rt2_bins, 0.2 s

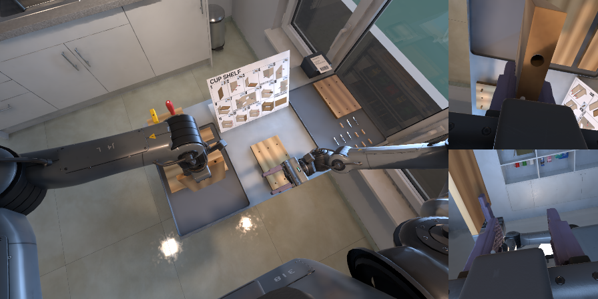R 244 -213 282, 0 100 -1, -100 0 0, 57. L 372 -10 310, -2 -2 -100, 100 1 -2, 20. Base. Camera 208 -21 963, 30 -13 -94, -40 -92 0

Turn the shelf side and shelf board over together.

0 128 128 128 128 128 128 102 129 126 128 129 126 127 255 128 128 128
